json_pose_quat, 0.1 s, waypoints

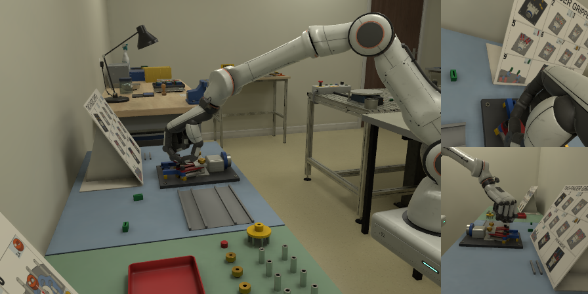R 642 -441 885, 6 7 -100, 77 -63 0, 0, tips 24 57 154, 27 73 156, 10 64 89, -15 61 79, -31 59 72. Base. Camera 853 691 1264, -28 -92 -28, -96 29 -2
{"arm": {"position": [0.642, -0.441, 0.885], "rotation": [0.017, -0.903, -0.427, -0.041], "gripper": 0.000, "thumb": [0.024, 0.057, 0.154], "index": [0.027, 0.073, 0.156], "middle": [0.010, 0.064, 0.089], "ring": [-0.015, 0.061, 0.079], "little": [-0.031, 0.059, 0.072]}, "base": [0.000, 0.000, 0.000]}

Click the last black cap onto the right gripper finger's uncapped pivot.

{"arm": {"position": [0.641, -0.437, 0.885], "rotation": [0.018, -0.903, -0.427, -0.038], "gripper": 0.001, "thumb": [0.025, 0.064, 0.151], "index": [0.028, 0.067, 0.153], "little": [-0.030, 0.059, 0.073]}, "base": [0.000, 0.001, 0.000]}
